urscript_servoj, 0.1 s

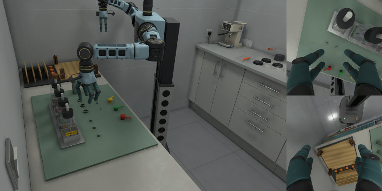R joints 154 85 -129 126 -71 107 132, 339 -331 348, 0 0 -100, 0 100 0, 112, tips 19 -66 131, 19 66 131, -19 66 131, -19 -66 131. L joints 59 91 -59 89 -91 90 -49, 399 556 220, 0 2 -100, 69 -73 -1, 48, tips 18 32 131, 19 -32 131, -19 -32 131, -19 32 131. Torso joints 800. Base. Camera 299 1469 736, -15 -86 -48, -99 14 6
servoj([2.6914, 1.4787, -2.2582, 2.2036, -1.2359, 1.8622, 2.3118]) # right
rq_move(0) # right
set_thumb([0.019, -0.066, 0.131]) # right
set_index([0.019, 0.066, 0.131]) # right
set_middle([-0.019, 0.066, 0.131]) # right
set_ring([-0.019, -0.066, 0.131]) # right
servoj([1.0279, 1.5893, -1.0264, 1.5487, -1.5825, 1.5666, -0.8500]) # left
rq_move(146) # left
set_thumb([0.018, 0.032, 0.131]) # left
set_index([0.019, -0.032, 0.131]) # left
set_middle([-0.019, -0.032, 0.131]) # left
set_ring([-0.019, 0.032, 0.131]) # left
set_torso([0.800])
set_base([0.000, 0.000, 0.0000])

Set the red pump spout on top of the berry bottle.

servoj([2.6907, 1.4777, -2.2587, 2.2029, -1.2370, 1.8606, 2.3111]) # right
servoj([0.9426, 1.8347, -1.1519, 1.8633, -1.4778, 1.3426, -1.1004]) # left
rq_move(145) # left
set_middle([-0.019, -0.033, 0.131]) # left
set_ring([-0.019, 0.033, 0.131]) # left
set_base([0.000, 0.000, 0.0006])
